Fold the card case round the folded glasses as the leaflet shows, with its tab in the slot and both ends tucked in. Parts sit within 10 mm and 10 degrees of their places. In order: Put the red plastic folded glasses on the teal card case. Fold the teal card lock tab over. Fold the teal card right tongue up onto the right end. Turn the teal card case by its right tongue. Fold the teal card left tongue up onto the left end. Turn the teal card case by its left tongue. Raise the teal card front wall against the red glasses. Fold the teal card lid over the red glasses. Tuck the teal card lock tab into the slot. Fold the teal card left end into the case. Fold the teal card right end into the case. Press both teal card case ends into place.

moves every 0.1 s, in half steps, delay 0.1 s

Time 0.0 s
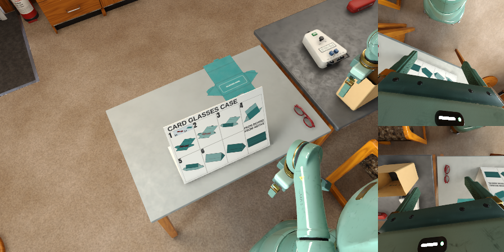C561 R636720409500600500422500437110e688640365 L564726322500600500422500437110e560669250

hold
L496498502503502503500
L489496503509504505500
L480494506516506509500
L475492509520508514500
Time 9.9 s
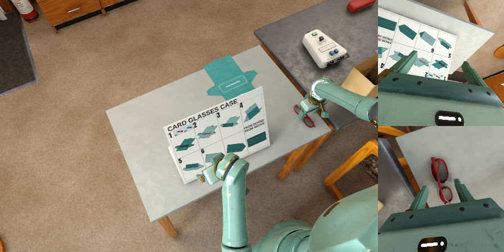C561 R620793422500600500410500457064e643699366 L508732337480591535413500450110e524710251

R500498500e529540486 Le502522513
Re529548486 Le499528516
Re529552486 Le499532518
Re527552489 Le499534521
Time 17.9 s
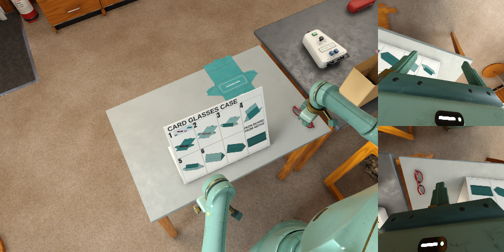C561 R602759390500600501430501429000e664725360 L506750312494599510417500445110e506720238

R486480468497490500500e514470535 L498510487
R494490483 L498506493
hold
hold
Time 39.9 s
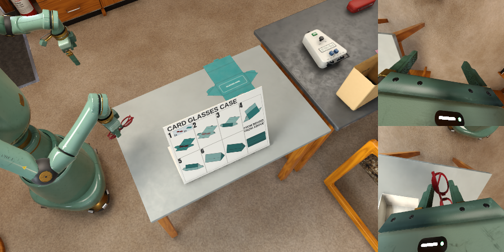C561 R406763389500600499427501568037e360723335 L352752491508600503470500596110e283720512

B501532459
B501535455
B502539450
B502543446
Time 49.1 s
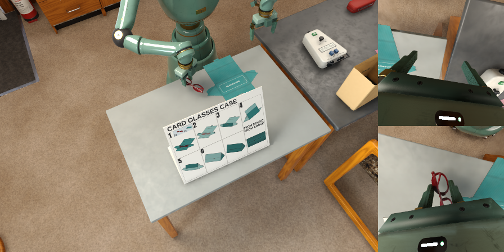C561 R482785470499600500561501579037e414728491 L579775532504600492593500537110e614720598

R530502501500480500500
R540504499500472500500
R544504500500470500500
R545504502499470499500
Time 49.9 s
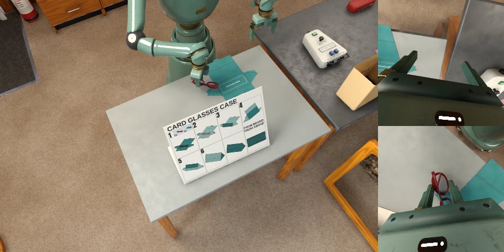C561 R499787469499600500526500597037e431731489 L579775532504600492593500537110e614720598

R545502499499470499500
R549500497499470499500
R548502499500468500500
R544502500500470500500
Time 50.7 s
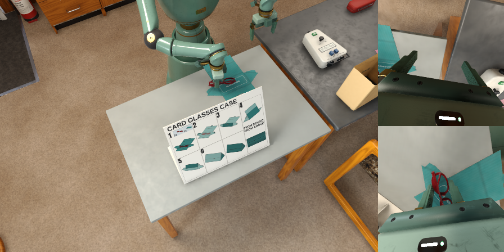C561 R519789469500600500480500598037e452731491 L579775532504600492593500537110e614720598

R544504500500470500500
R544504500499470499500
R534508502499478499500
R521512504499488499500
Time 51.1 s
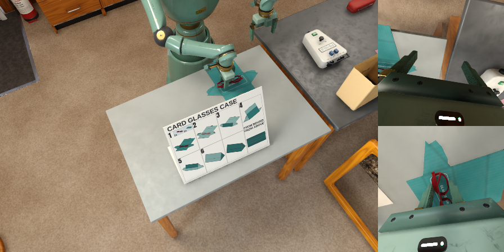C561 R529790468500600500458500591037e462729493 L579775532504600492593500537110e614720598

R510512504
R504510504
hold
hold
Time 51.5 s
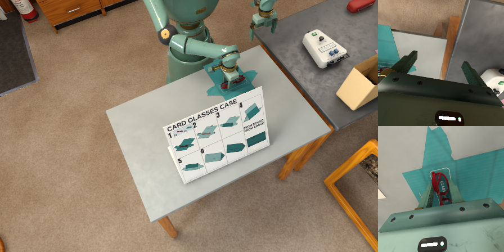C561 R531793469500600499456501590037e463730494 L579775532504600492593500537110e614720598

hold
R500502503
R502506504
R504508504
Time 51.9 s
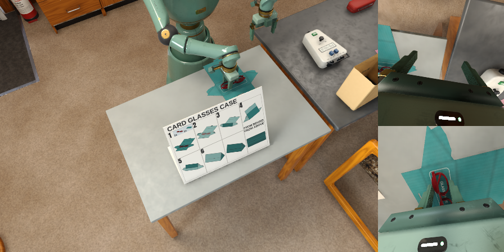C561 R531794470500600499456501590037e464730494 L579775532504600492593500537110e614720598

R503510503
R501510501
R500508503
R500506503
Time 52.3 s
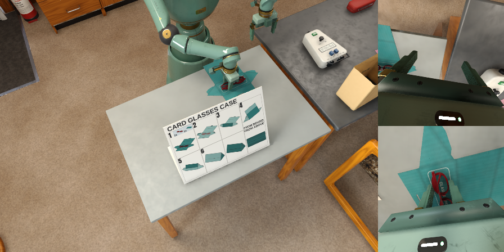C561 R532796470500600499456501590037e465730495 L579775532504600492593500537110e614720598

R500506500
hold
R500502500
hold
hold
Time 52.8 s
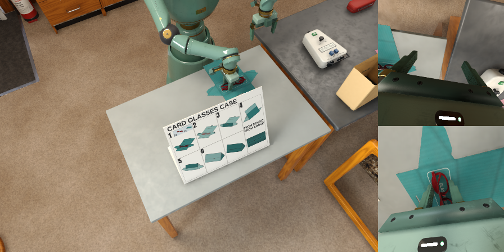C561 R532797470500600499456501590037e465731495 L579775532504600492593500537110e614720598

hold
R500500503
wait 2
R499500501
hold
R499500501500500500515
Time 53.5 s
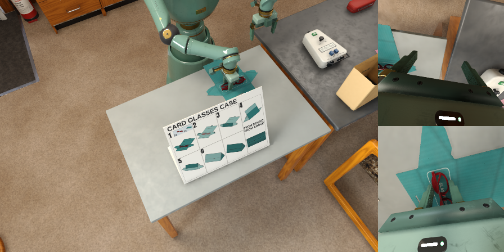C561 R532797470500600499456501590037e465731495 L579775532504600492593500537110e614720598

hold
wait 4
R499498499
R499494499
R499488499
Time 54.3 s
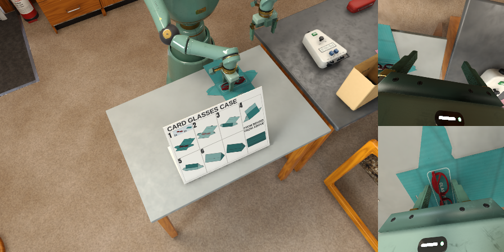C561 R532797470500600499456501590052e465731495 L579775532504600492593500537110e614720598

R497484500
R492478503
R483472506
R479466510
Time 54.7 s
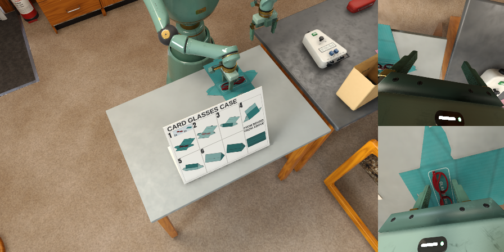C561 R530792471500600499456501590052e461730493 L579775532503600492593500537110e614720598

R478464512
R480470509
R487482505
R494492503
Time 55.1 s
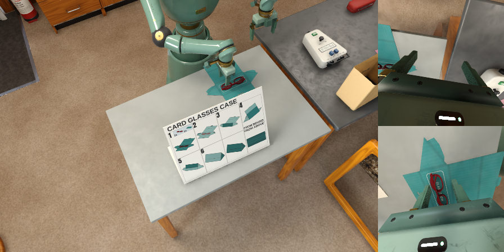C561 R526786472501600499456501590052e456730491 L579775532503600492593500537110e614720598

hold
hold
R500498500
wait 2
R496500507503500497495 L486502500499500499460
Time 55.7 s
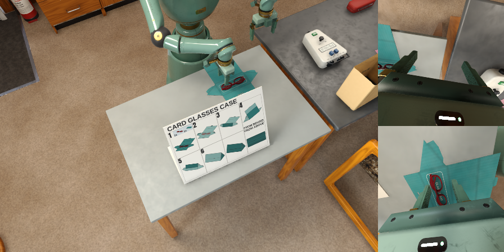C561 R526786472500600499456501590052e456730491 L579775532504600492593500537110e614720598

R492500514505500491500 L470508499496498499460
R486502520508500486495 L455512498494498497460
R482502525508500483500 L443514499493498496460
R480504527509500481495 L439514497490496496460
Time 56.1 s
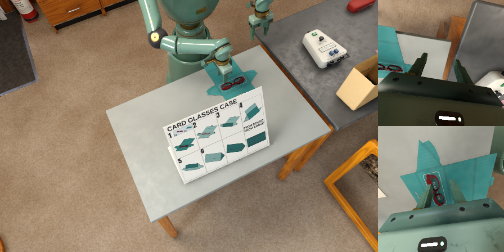C561 R523786476510599504456500590043e448733491 L570777531506599488593499538035e611724595

R481504529511500480500 L438514496490496496465
R482506527511500480495 L438516496490498496500
R481504526509500481500 L436518495490498496500
R480504527509500481495 L436516497490496496500
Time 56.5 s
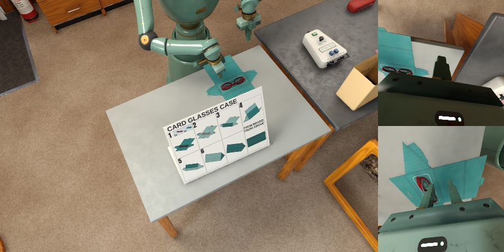C561 R520787482522597511456500590033e436737494 L558781530509598482592499540000e604732589

R482502527511500480500 L438516499490496496500
R482502527511500480495 L438516496491498497500
R481504529511498480500 L438516493491498497500
R481504529511498480495 L436514495490496496500
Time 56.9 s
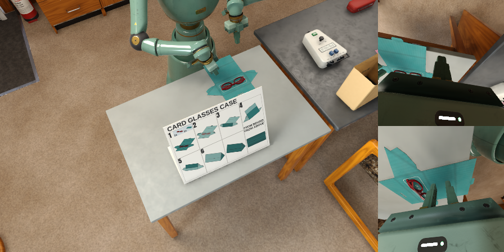C561 R515788488538590519455500590023e425740499 L542785529512596474590500543000e595740584

R481502529509500481500 L436514497490496496500
R481502529509500481495 L442516494
R481502526509500479500 L449520487496500499500
R481502526509500481497 L454522479
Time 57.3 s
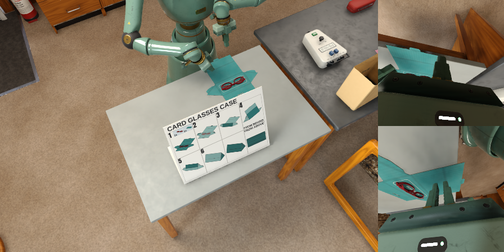C561 R511788494551582525455501589013e415743505 L530789527515594470590500544000e584747579

R482504525508500483500 L457524476
R489508517505500489497 L458524474500500500500
R496514510 L460522476
R497516506500500500497e502510513 L468518478
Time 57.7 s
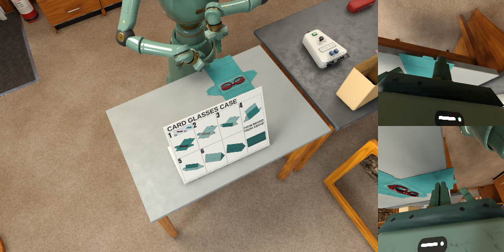C561 R509790498558577528456501590002e410744509 L522794522516594470590499545000e574749574

R497514506500500500500 L478518482
R497514506 L490518490
R497512506 L498520496e503496494
R499508504 L501516499
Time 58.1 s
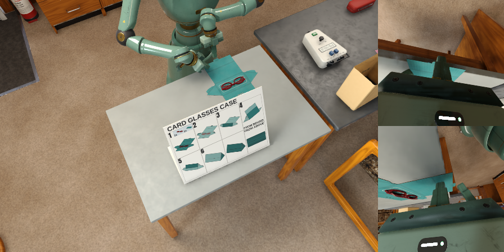C561 R508793499558577528456501590000e410745511 L518798519515594470590500544000e572749572

R500506503 L501510499
hold
hold
hold
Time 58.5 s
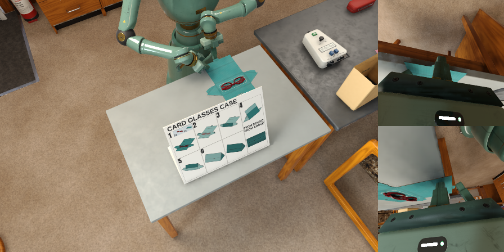C561 R508794499558577528456501590000e410746512 L518800518515594470590500544000e572749572

hold
L500500500
R500502500
R500504500 L500500497
R500504503 L501500496
R500504503 L501500496
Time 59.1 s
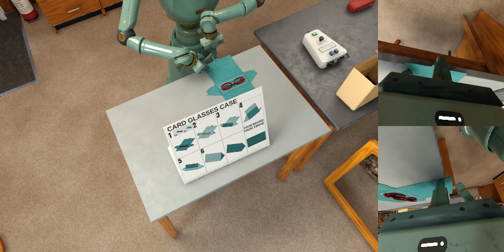C561 R508795499558577528456501590000e410746512 L518800518515594470590500544000e572749571

R499504501 L500500497
L498498496
R500502500
hold
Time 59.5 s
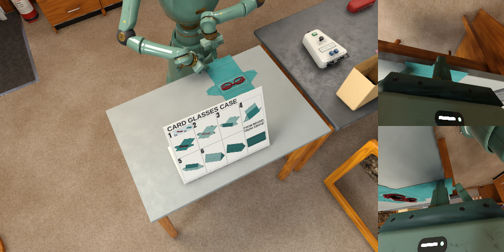C561 R508796499558577528456501590000e410746512 L518800517515594470590500544000e572749571

L500500500
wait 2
L501500499
hold
L501496499
L500494497
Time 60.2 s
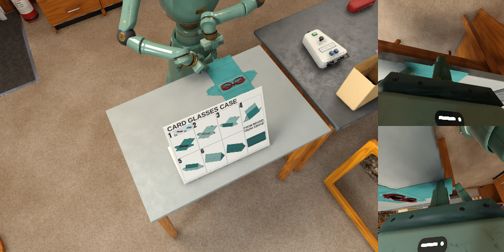C561 R508796499558577528456501590000e410746512 L518800517515594470590500544000e572749571

L501494496
R500502503 L501494496
L501494499
L500494500
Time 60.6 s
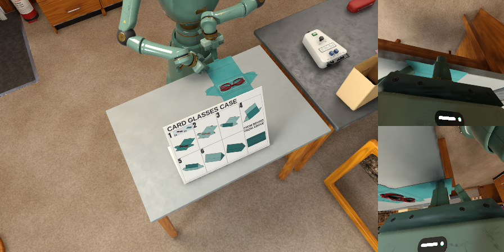C561 R508796499558577528456501590000e410746512 L518799516515594470590500544000e572749571

L500494497
L500494497
L501494499
L500494500
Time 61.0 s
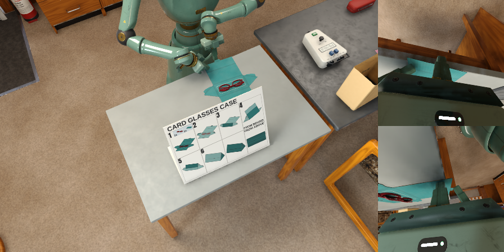C561 R508796499558577528456501590000e410746512 L518798516515594470590500544000e572748570

L500496500
L500496500
hold
hold
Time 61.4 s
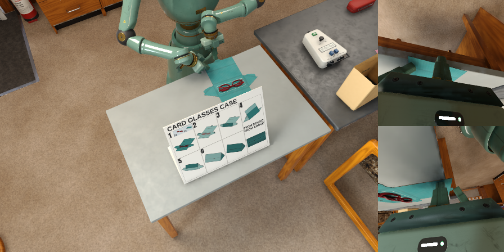C561 R508796499558577528456501590000e410746512 L519797516515594470590500544000e572748570

hold
R499498501 L500500503500502500500
R499494501501500501540 L502500504499504499500
R500490500500500500540 L504500507497508500500
R503488497499502501540 L504500507497510500500
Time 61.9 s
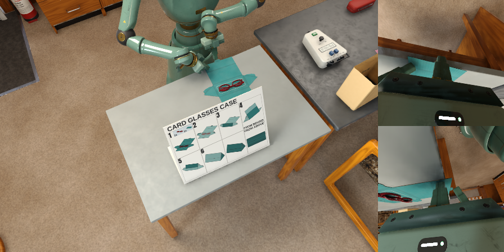C561 R508795500558577528456500590025e410746512 L519797516515594469591500542000e573748571

R507490487499506504540 L504500507499510499500
R512494478497508506500 L503500506497508497500
R513496474497510506500 L503502506497508500500
R513496474496510507500 L503504506497506500500
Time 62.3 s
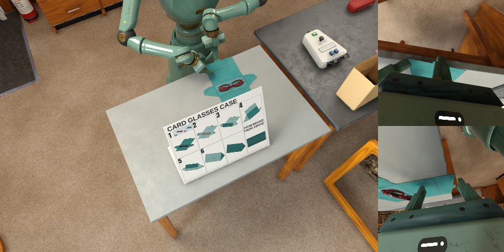C561 R510793495556579524461500592079e412745509 L520797518513593465594500535000e576747572

R512496476496510507500 L503504503499504499500
R511498477497508506500 L500506500
R508500480 L500506500
R508506483 L500506500
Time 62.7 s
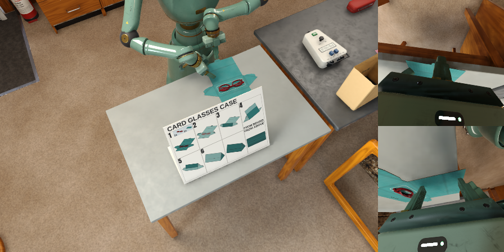C561 R512793491554582519466500594079e416745507 L520799518513593465594500534000e576747572

R505508486500502500500 L500508500
R503506489 L499508499
R503506494 L499506499
R501508499 L500502497
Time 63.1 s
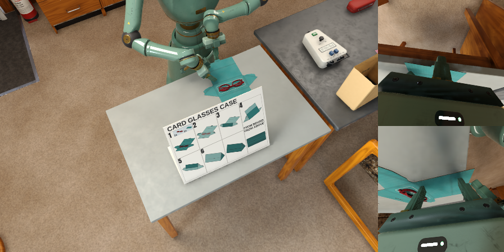C561 R513795488554582519467500594079e418745507 L520800517513593465594500533000e576748572

R500508500 L501500496
R500506500 L503500494e503494491
R500504500 L501500496
R501506501 L501500496
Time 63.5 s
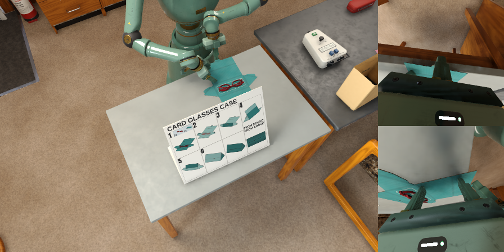C561 R513796488554582519467500594080e418745507 L520801516513593465594500533000e576747571

hold
hold
L500498500
hold
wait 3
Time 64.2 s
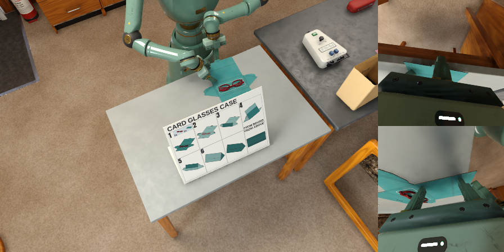C561 R513796488554582519467500594080e418746507 L520801516513593465594500533000e576747571

L501498499
L503498497
L504498496
R500506500 L501496496
R500506500 L500494497
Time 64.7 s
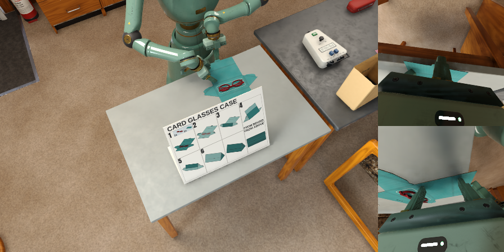C561 R514796488555582519467500594080e418746507 L521800516513593465594500534000e577746571

L500492497
L500494497
L499494499
R500506500 L499492499
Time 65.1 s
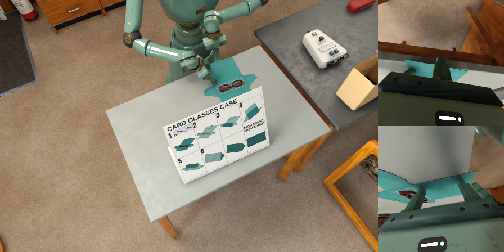C561 R514796488555582519467500594080e418746507 L521799515513593465594500534000e576746571

hold
L501494499
L501494499
R499506501 L503494497
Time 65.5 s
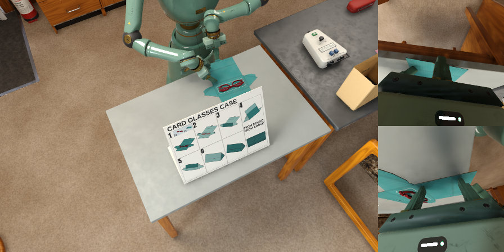C561 R514796488555582519467500594080e418746507 L521798515513593465594500533000e576746570

hold
L501496499
L501496499
R499508501 L503496497
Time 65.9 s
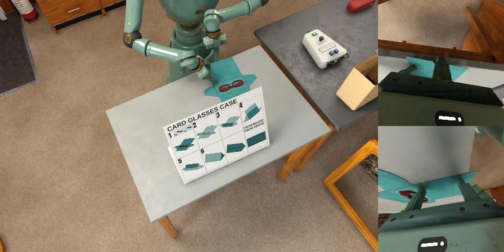C561 R514796488555581519467500594080e418746507 L521797515513593465594500533000e577746570

hold
hold
hold
L499500499
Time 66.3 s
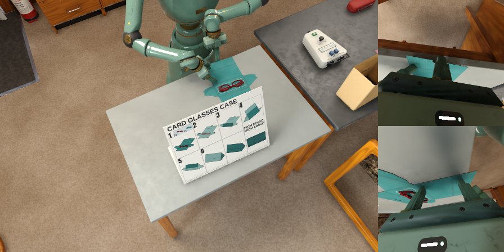C561 R514796488555581519467500594080e418746507 L521797515513593465594500533000e577746570

hold
L500498497
L501498496
L501500496
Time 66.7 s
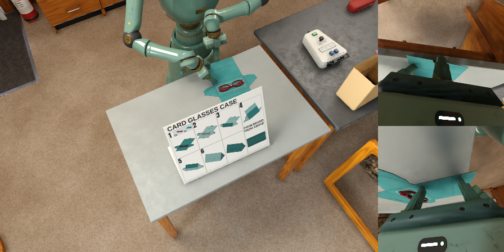C561 R514796488555581519467500594080e418746507 L521796514513593465594500534000e577746570

L501500496
hold
L501500499
hold
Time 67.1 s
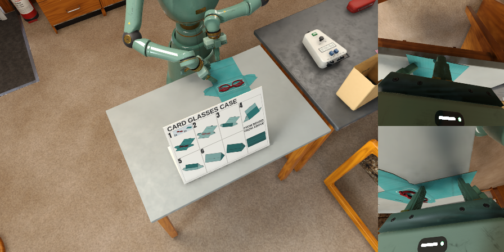C561 R514796488555581519467500594080e418746507 L521796514513593465594500534000e577746570

hold
L501500499
hold
L501500501
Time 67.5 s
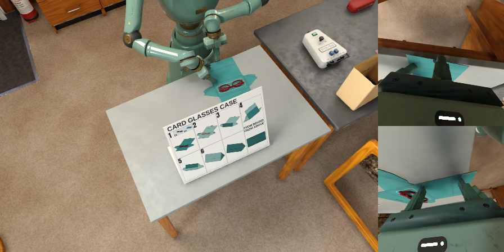C561 R514796488555581519467500594080e418746507 L521797514513593465594500534000e577746570

L502498504
L503498506
L503498506
L503498506
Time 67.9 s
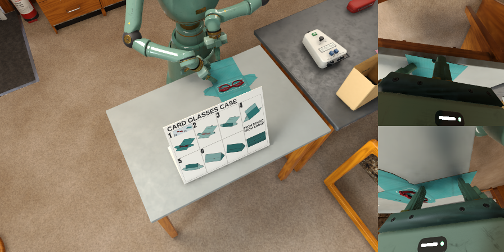C561 R514796488555581519467500594080e418746507 L522796515513593465594500533000e577746570

L502498504
L502498504
hold
hold
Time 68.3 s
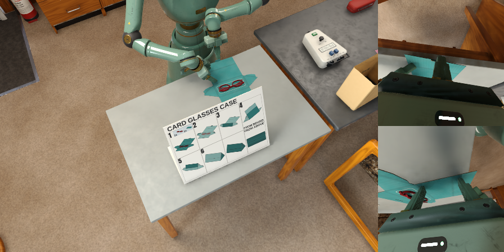C561 R514796488555581519467500594080e418746507 L522796515513593465594500533000e578746571

hold
hold
L500502500
L500504500
L500504497
